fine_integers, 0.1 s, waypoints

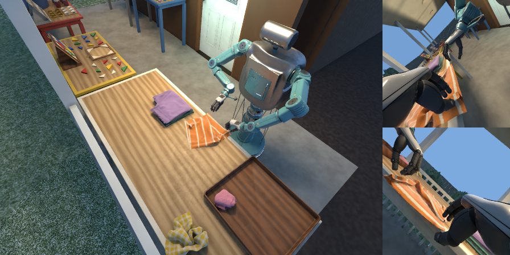R 426 -113 836, 55 9 -83, 82 13 56, 40, tips 15 19 124, 21 74 125, 4 74 125. L 470 108 845, 6 -26 -96, -20 94 -26, 15, tips 15 -32 124, 21 -62 125, 4 -62 125. Base. Camera 1286 649 1970, -40 -49 -77, -80 60 4
42599,-11299,83628,17431,20427,6242,4002,1478,1899,12425,2115,7382,12498,377,7418,12522,46966,10809,84483,-3278,30649,-4092,1452,1476,-3232,12423,2088,-6183,12523,408,-6186,12540,0,0,0

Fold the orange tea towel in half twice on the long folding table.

42598,-11346,83674,17430,20430,6247,3937,1500,1889,12418,2112,7389,12495,381,7429,12492,47046,10529,83177,-2973,30775,-3951,1476,1483,-3198,12431,2062,-6225,12560,411,-6222,12510,-30,-15,0
